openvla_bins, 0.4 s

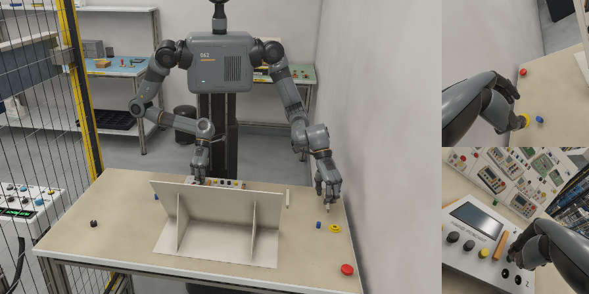R -80 135 1501, 0 89 45, -27 43 -86, 0, tips 16 44 122, 24 51 125, 6 47 122, -13 41 59. L 366 176 1246, 0 89 45, -34 -43 84, 35, tips 17 -21 123, 26 -72 125, 6 -72 125, -13 -40 66. Camera 863, 0 -89 -45

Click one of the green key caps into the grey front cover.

128 129 129 128 128 128 0 126 113 137 129 136 132 128 135 133 128 129 129 128 128 128 128 128 128 92 128 128 128 128 128 128 128 128 128 128 128 128
